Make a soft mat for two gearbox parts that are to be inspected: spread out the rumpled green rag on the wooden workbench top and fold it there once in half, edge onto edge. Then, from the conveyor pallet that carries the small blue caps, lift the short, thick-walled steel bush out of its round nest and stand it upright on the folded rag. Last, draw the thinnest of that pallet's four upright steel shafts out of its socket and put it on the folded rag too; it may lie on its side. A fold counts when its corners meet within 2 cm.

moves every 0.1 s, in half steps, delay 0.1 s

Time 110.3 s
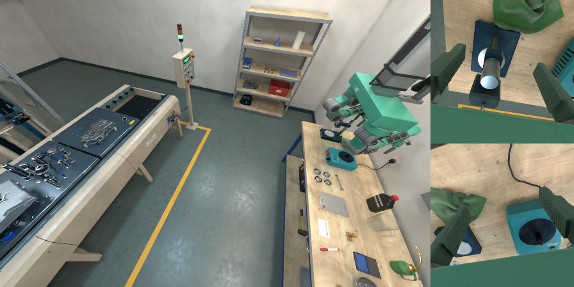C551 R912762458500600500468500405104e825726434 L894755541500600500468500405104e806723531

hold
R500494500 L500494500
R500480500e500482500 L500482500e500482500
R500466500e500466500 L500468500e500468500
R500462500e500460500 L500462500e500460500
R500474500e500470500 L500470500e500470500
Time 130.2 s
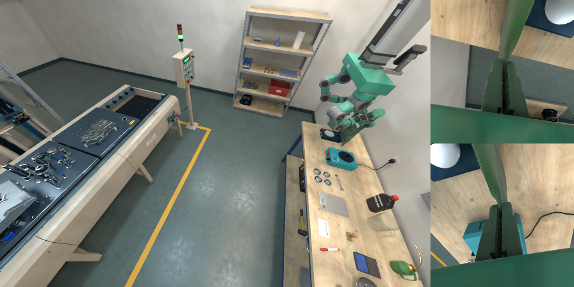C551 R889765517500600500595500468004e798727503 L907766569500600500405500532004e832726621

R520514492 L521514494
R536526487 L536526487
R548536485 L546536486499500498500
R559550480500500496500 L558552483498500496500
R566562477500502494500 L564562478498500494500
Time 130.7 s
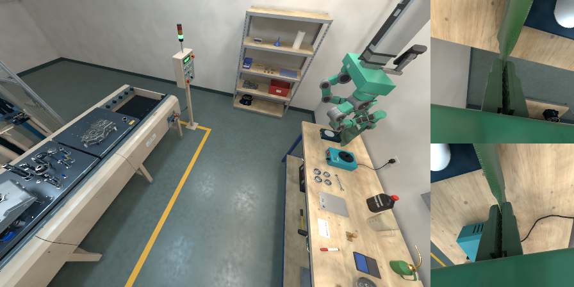C551 R895771514500600500595500468004e804729504 L913771567500600500405500532004e837729617

R566572477497502493500 L566570477497500493500
R564574478495500489500 L564574478497500488500
R561578479497500486500 L563578481497500486500
R561582479497500486500 L561580479495500487500
R561580479497500486500 L561578479495500487500
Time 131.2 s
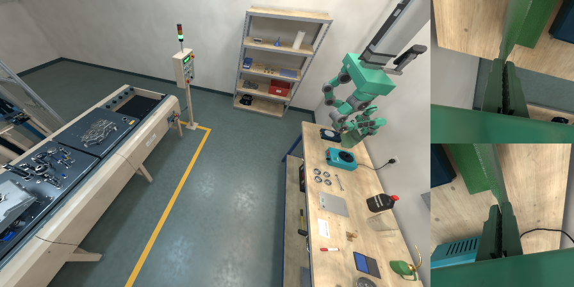C551 R912789509506600497594493468004e814734504 L930789561506600498406507532004e846734612

R563580481497500486500 L561580479495500487500
R561576479497500486500 L561576479495500487500
R561572479497500488500 L561572479495500489500
R563568479498500490500 L563566479496500491500
R563560479 L561560479497500493500
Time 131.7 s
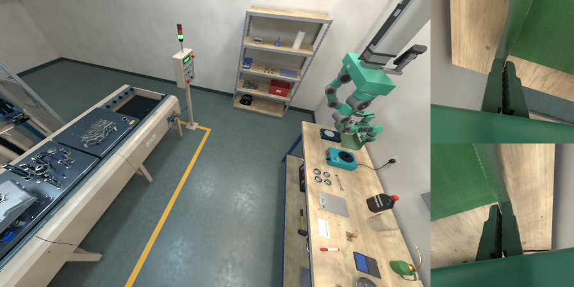C551 R926807504515599495593484468004e824736504 L944807556515599495407516532004e855737606

R561552479498500496500 L561552479
R557542481498500496500 L555544482
R548534485 L550534484
R538524487 L539524489
R525516492 L525514492
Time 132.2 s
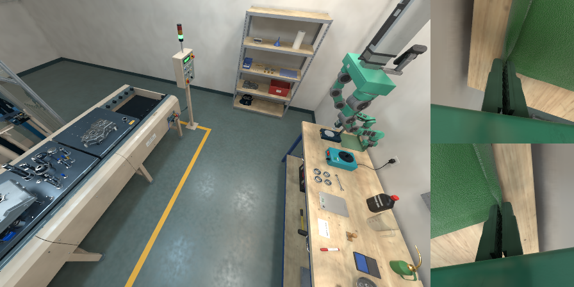C551 R943822498518598494593480468004e840732503 L960822551518598493407519531004e869734599

R517508495 L515508494
L506504498
R502502499
hold
hold
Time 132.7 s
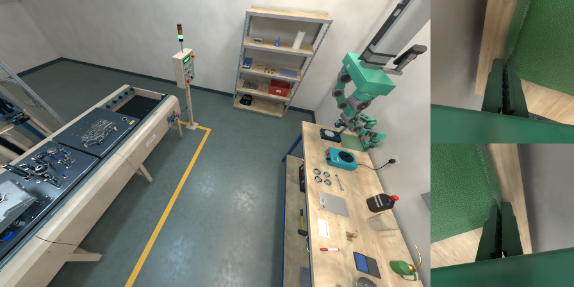C551 R947824497519598494593480468004e846730503 L964824549518598493407520531004e874732597

hold
R500500500500500500516 L502500499500500500516
hold
hold
hold
hold
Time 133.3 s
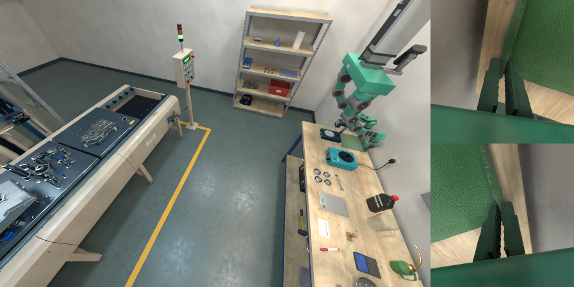C551 R946824497519598494593480468010e846730503 L964824549518598493407520531014e874732596

hold
hold
hold
R500498500 L500496500
R500492500 L500492500
R498480501500500500520 L498480501500500500520
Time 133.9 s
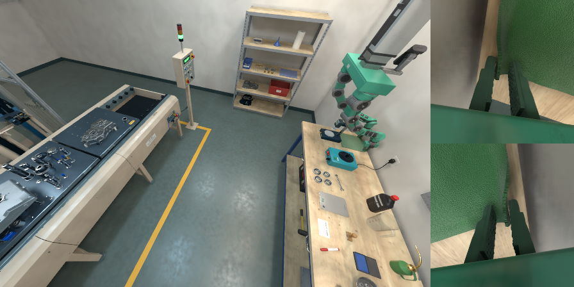C551 R946824497519598494593480468020e846730503 L964824549518598493407520531020e874732597

R496466502 L496466502
R488452503 L487452505502500499500
R474440506499500503500 L475442512503500501500
R456434509499500507540 L460434519506500504540
R440432512496500512540 L447432528509500507540
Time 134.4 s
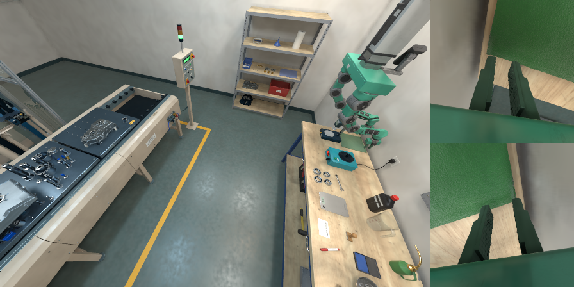C551 R943812498518598493593481468033e840732503 L960812551518598494407519532020e869734599

R427434511493502516540 L436432533513500510540
R417436513493502520540 L425436539516498513540
R417438513494502522540 L425438539518498512540
R423440512493502520539e484498502 L431442537518498512540e469484513
R435450509494502517500 L443452530515498511540
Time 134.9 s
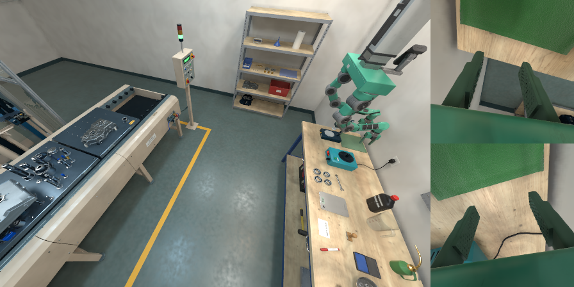C551 R923795501504599488594493468078e827733505 L943795560511599506406508533056e857734605

R452464509496500512500 L460464523513498510540
R471482503497500510500 L476482514507500508535
R487492501 L490492506
R498498501
hold
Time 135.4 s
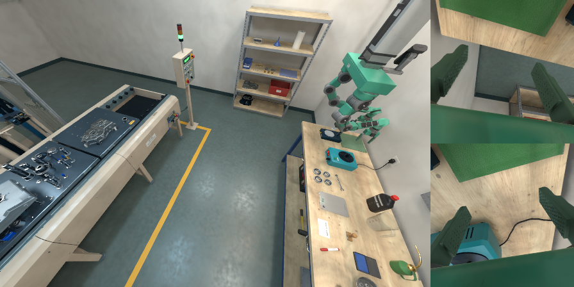C551 R914788502496599486595499468104e823733505 L936788565505599513405500533101e853732607

hold
R493506503502500499460 L492506501500500500460
R482516509504500498460 L479516502498500501460
R466528518506500500460 L461530505494500502460
R454538525508500499500 L449540508493500503500
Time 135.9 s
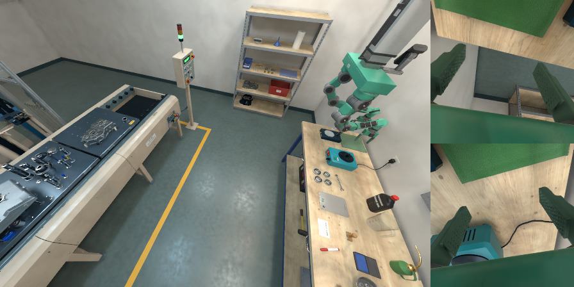C551 R912791504496599488595500468104e821733505 L933791565504599513405500532100e852732608

R441550531509500496500 L437548509489502505460
R434560534511502495460 L428556508486502503460
R436562533511502495460 L428564510488500503460
R445562529511500495460 L440564507491500504464
R461556520510500498460 L457556505493500503500
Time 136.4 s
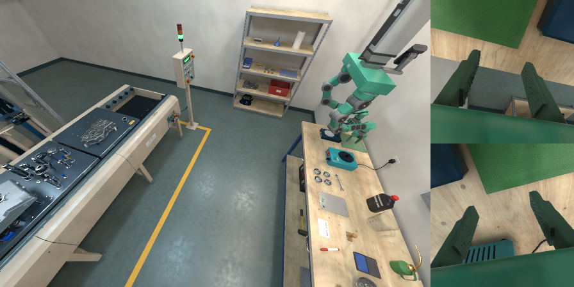C551 R897805512499600496594500467072e805738504 L916805567501600503406500533057e838736616

R476548514506500500467 L473548502494500502500
R490536506 L486536502
R495526504 L496524500
R500512500 L500512500
hold
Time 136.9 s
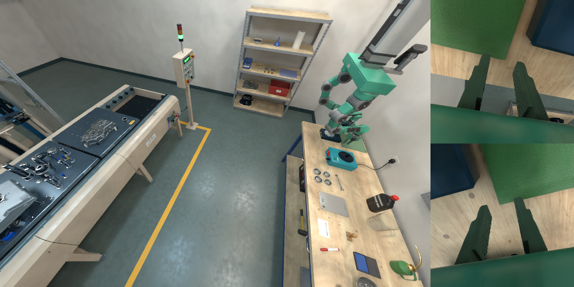C551 R892815515500600500594500467034e799739503 L911815568500600500406500533034e833737620

R500500500
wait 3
R499510498 L500510500500502500500
R499522498 L497524499
R497538499 L497538499500504500500
R498544501 L497544499
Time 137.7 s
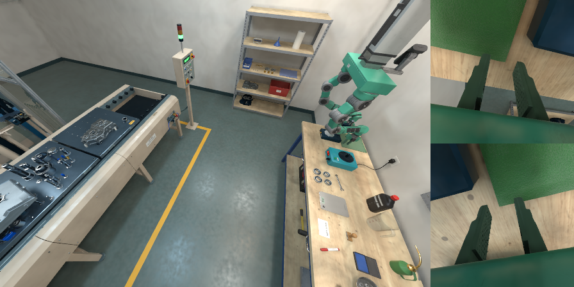C551 R892817514500600500594500467034e799740503 L910817568500600500406500534034e833737619

R500542500499498498500 L497542499500502500500
R500532500 L500532500499502498500
R500522500 L500520500
R500514500502500499493 L500512500500500500493
R502508499 L502508499
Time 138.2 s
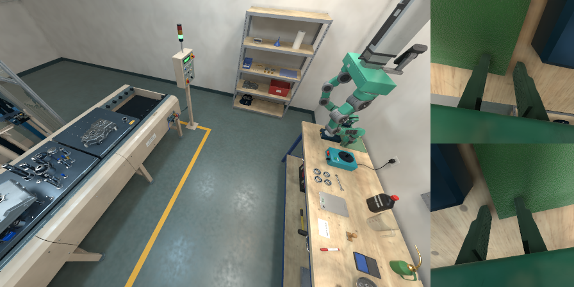C551 R892826514500600499595500468034e800741504 L910826568500600500407500536034e834739619

R503508497501500502487 L506508498500500500487
R505508496 L506508500
R505510496498500501480 L504508500501500502486
R505510496 L504506498
R503508497501500502490 L504506498501500502492
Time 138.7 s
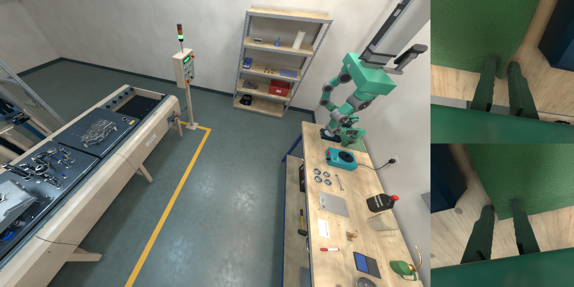C551 R894827514501600500595499468022e802741504 L912827567500600500407501536015e836739618

R503506497501500502493 L506506498500500500494
R505506496501500502494 L506506500500500500495
L504504500
hold
L500504500
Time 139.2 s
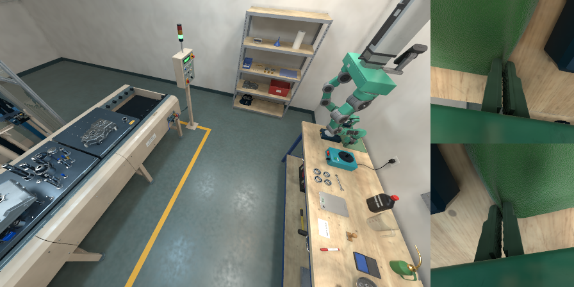C551 R895828513500600500595500468005e804741504 L914828566500600500407500536005e838739617

hold
R497506499500500500490
hold
hold
R506496498498500501500 L506494500499500498500
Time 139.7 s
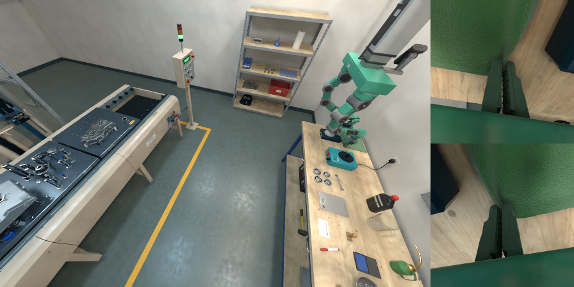C551 R895828513501600500595499468004e804741504 L914828566500600500407500536005e838739616

R513484495497500499500 L514484497
R527466491498500494500 L527466491498498494500
R538450487498500490500 L540450486496496491500
R551440483495500489500 L550440484497496488500
R561436479495500487500 L562436481497496486500
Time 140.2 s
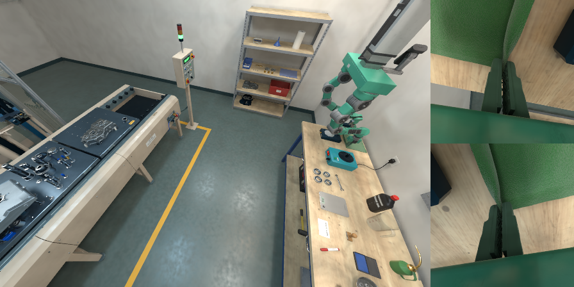C551 R901820511505600499594494468004e805740504 L920820564505600498406505534005e839739616

R573440477494500485500 L571440478494498485500
R576450475494500485500 L576450473494498485500
R582470473496500484500 L580468474496498484500
R584488472496500484500 L584486472496500484500
R582510473497500486500 L582510473495500487500
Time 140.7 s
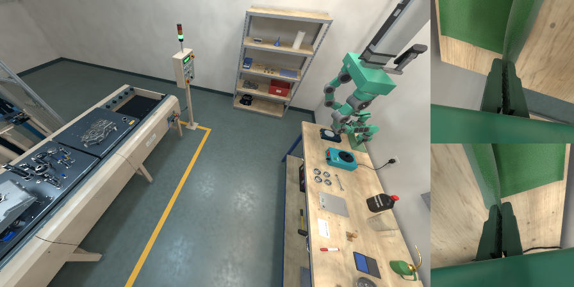C551 R921808505518598494593481468004e814739504 L939808558518598494407519532005e846738611

R579524476495500487500 L578526475495500489500
R573536477496500491500 L572536475496500491500
R564542478497500493500 L564540478497500493500
R553540483 L553540483
R540534488 L540534488
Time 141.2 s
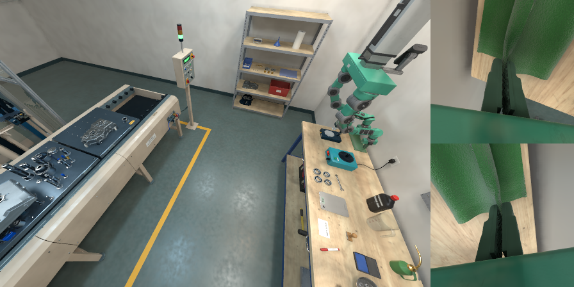C551 R940815498525596491591473469004e829737504 L958815551525596491409527531004e860737604

R527524491 L527526491
R517518493 L517516493
R507510497 L507508497
hold
hold
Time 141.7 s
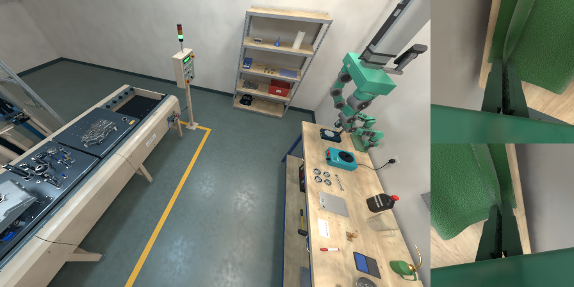C551 R945820496526596491591473469004e838734503 L963820549526596491409527531004e867735600

hold
hold
R504506498 L504506498
R506512498 L505514496
R507516497 L507516495
R507514497500498500516 L505514496501500497515
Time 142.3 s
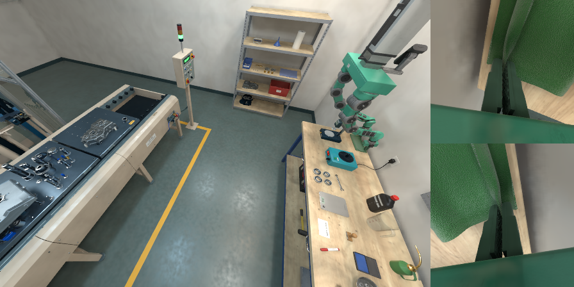C551 R946821496526596491591473469004e839734503 L964822549525596491409527531004e868734599

R504508498
R502502499
hold
hold
hold
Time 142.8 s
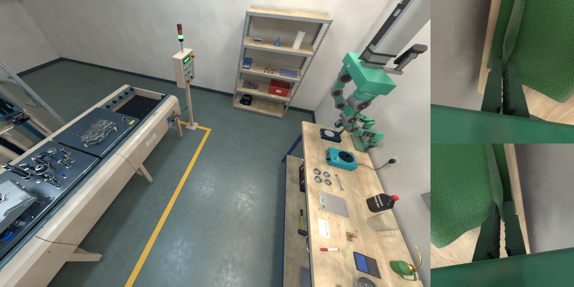C551 R947823496526596491591473470012e840733503 L964823549526596491409528531007e869734599

hold
hold
hold
R500494500 L500494500
R498486501500500500520 L500486500500500500521
R496468502 L498468501
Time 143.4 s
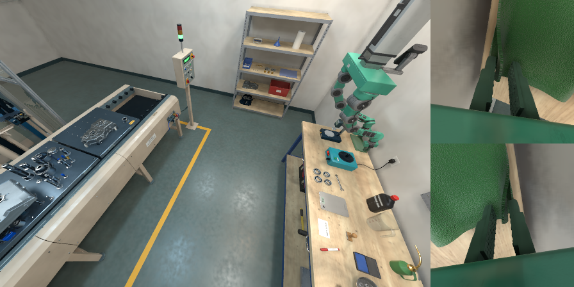C551 R947822496526596491591473470020e840733503 L964823549526596491409528531019e869734599

R492452501 L493452503
R489430500 L490432506501500502500
R484416498500502504500 L487416512503500503500
R483402494499502507500 L489402515505498507500
R479394491497500510500 L489394520507498508500
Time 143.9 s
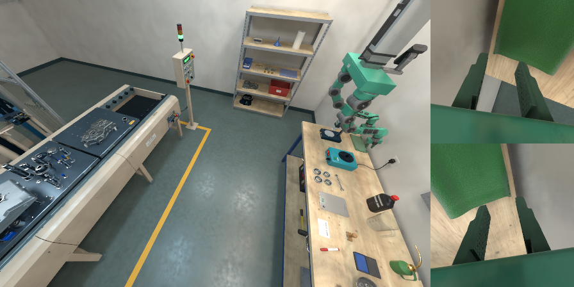C551 R943806496525596491591474469040e834734503 L962806550525596492409527531040e865735601

R477394490498500512500 L489392522507500508500
R476390488499502513540 L486392525508500510540
R478390488499502513540e510488498 L488390524510500509540e513468495
R478388488497502514540 L490388523511498511540
R476388488497502519540 L486390525512498513540
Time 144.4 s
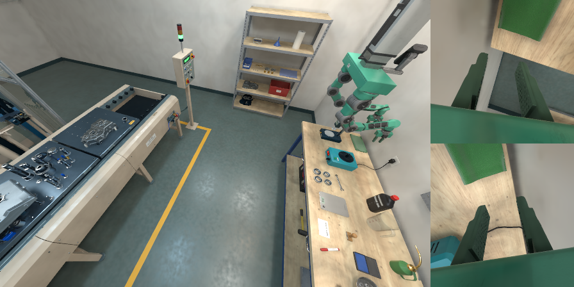C551 R938781493517598490593481469040e834732503 L959780556520598498407519532041e865730602

R475392486496502521540 L486392525514498514540
R475394486496502521540 L486394525517498515540
R476402488498502520540 L489402522515498515540
R482426492498502516500 L492426516512500513500
R489450494498500512500 L495450513508500510500
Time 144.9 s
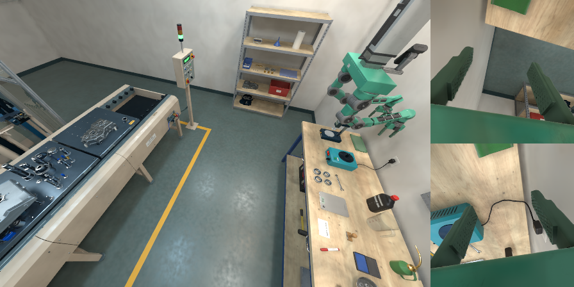C551 R931751490500599487595496468086e841721502 L956751562508599511405504532086e871718598

R492476497499500507500 L497476508
Re497462499 L499490503
Re496472502
R500500500
hold
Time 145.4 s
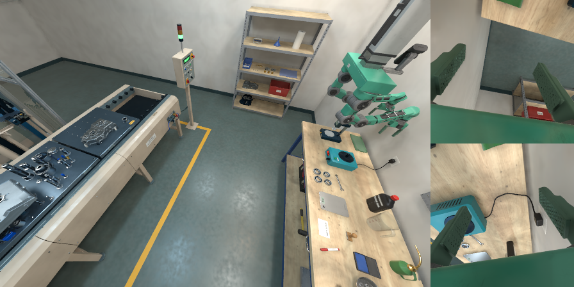C551 R930746490496599486595500468103e843714502 L955746564505599514405500532104e873712597

B496500500
B489500500
B480500500
Re498484501 B472500500
B464500500
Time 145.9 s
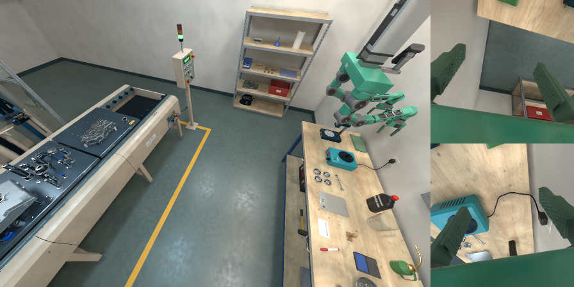C551 R925746492496599486595499468103e839714503 L950746565505599514405500532104e869712599

Re498484501 B458500501
Re498488501 Le500502500 B451500501
R500500500500500500500 B446500500
B440500500
R498502501 B437500501
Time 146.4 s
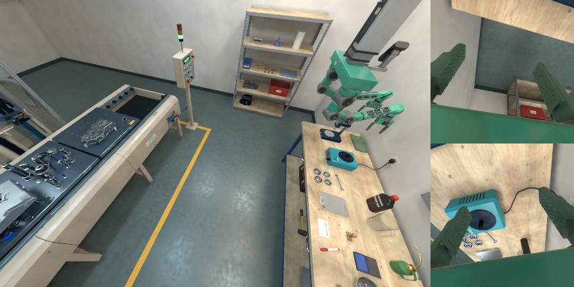C551 R904746499496599486595500468103e816711511 L929746573505599514405500532104e846712606

B433500501
B430500501
B429500500
B428500500
B428500501
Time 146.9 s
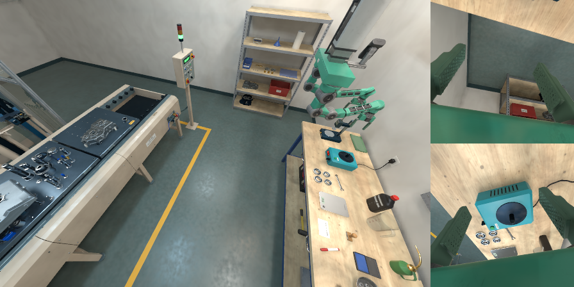C551 R866746512496599486595500468103e782711523 L891746586505599514405500532104e812713618

B430500501
B431501501
L500500500 B435501500
B439500500
B444500500
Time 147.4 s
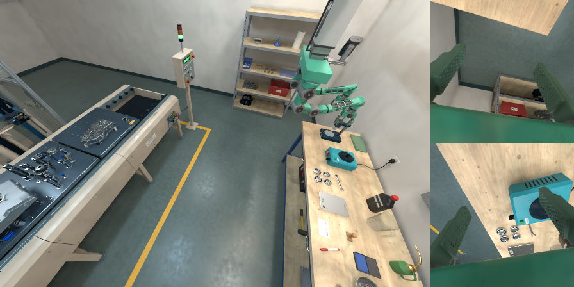C551 R831746524495599486595500468103e747711535 L856746598505599514405500532104e777713630

B449500501
B456500501
B463500500
B470500500
B478500500
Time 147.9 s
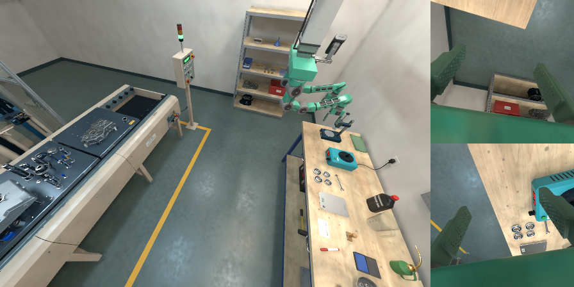C551 R808746532495599486595500468103e722711543 L833746606505599514405500532104e752713639

B486500500
B494500500
B498499499
B498496497
B495492494
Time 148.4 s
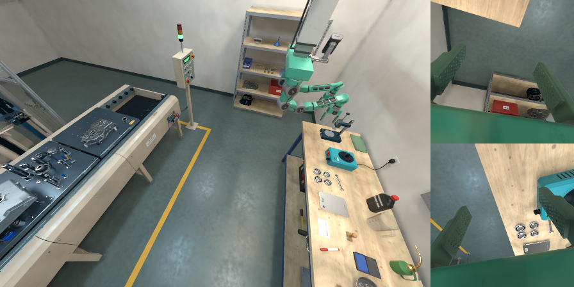C551 R803746533496599486595500468103e716711545 L828746607505599514405500532104e745713641

B493488491
B491484489
B489481487
B487478484
B485475481
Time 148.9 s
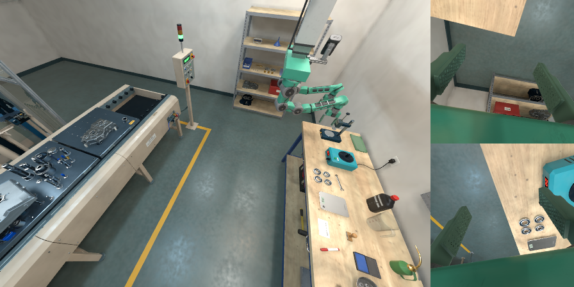C551 R793746523495599486593500465103e708711539 L821746596505599514407500536104e741712634

B484472479
B482468476
B480465474
B478463472
B476460470
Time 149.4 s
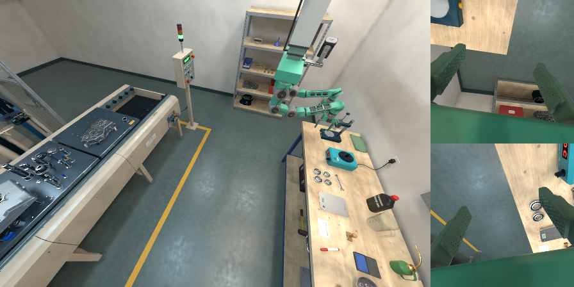C551 R772746502494599486590500457103e689711526 L805746572506599513410500544104e730712618

B474457468
B473454466
B472452464
B470450462
B469448461
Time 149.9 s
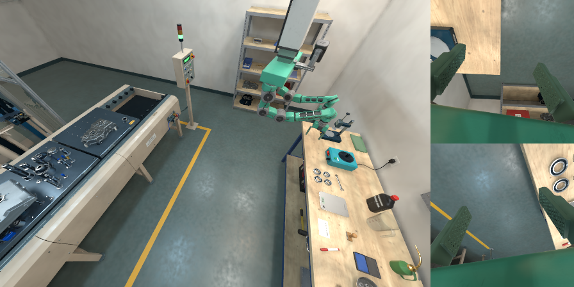C551 R741746478492599487585500447103e658711510 L782746544508599512415500553104e710712596

B467446459
B466444458
B465442456
B464441455
B463439454
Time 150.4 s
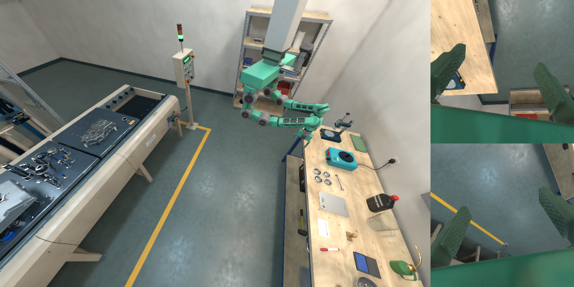C551 R689746449490599489574500433103e618711496 L741746506510599511426500567104e682712572

B462437453
B461436452
B460436451
B460435451
B460435451
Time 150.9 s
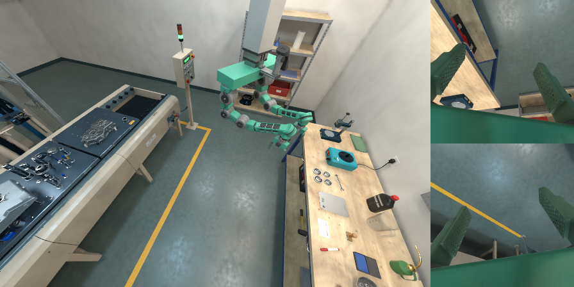C551 R630746428488599491561500421103e569711487 L691746475511599509439500579104e646712551

B460435450
B460434449
B460433450
B460435451
B459435450
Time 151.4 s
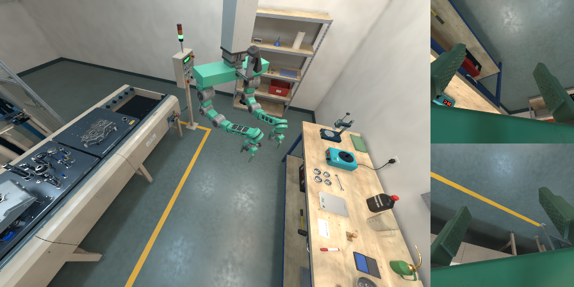C551 R566746417487599493545500411103e517711486 L635746453513599507455500589104e604712535

B461436451
B461436452
B461436452
B462438453
B464439454
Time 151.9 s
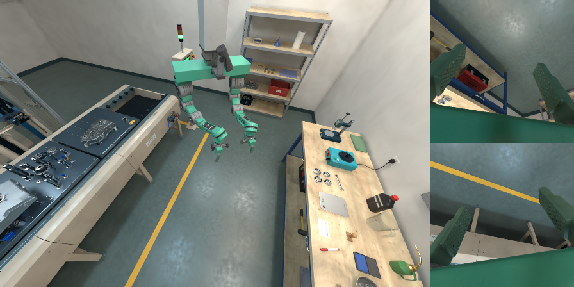C551 R508746418486599495530500405103e466711496 L583746442514599504470500595104e561712528

B464440455
B465442457
B466445458
B467446459
B469448461
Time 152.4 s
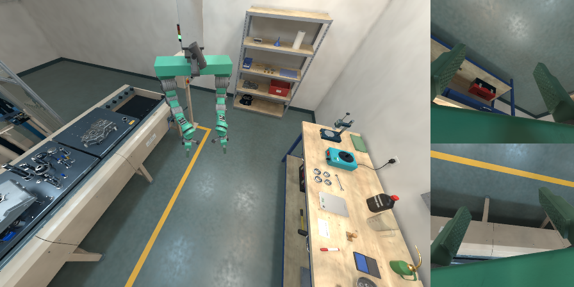C551 R451746429485599498514500401103e423711513 L529746440514599502486500599104e521712528

B470450462
B472453464
B474455466
B475457468
B476460470
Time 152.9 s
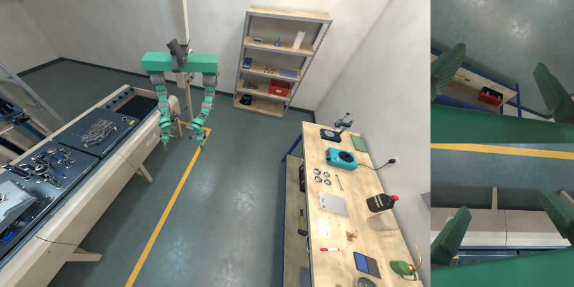C551 R406746445485599500500500400103e389711531 L484746445515599500500500600104e489712533

B478463473
B481466475
B482469477
B484472479
B486475482
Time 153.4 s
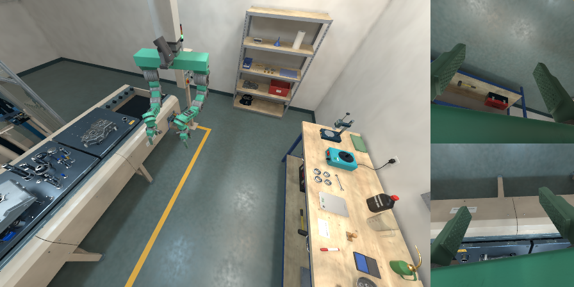C551 R372746461485599501489500401103e366711548 L449746453514599498511500599104e466712540

B488479484
B490482486
B492486489
B494489492
B495492495
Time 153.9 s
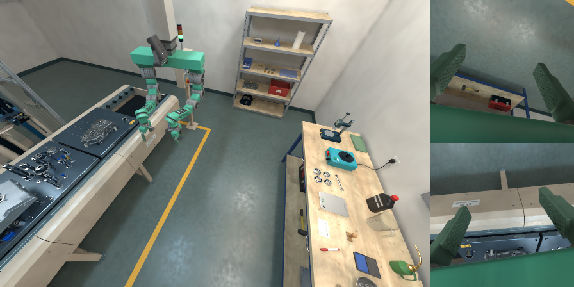C551 R356746471485599502484500401103e354711558 L433746458514599498516500599104e453712545

B497496497
B500498499
B503496498
B506492496
B508488494
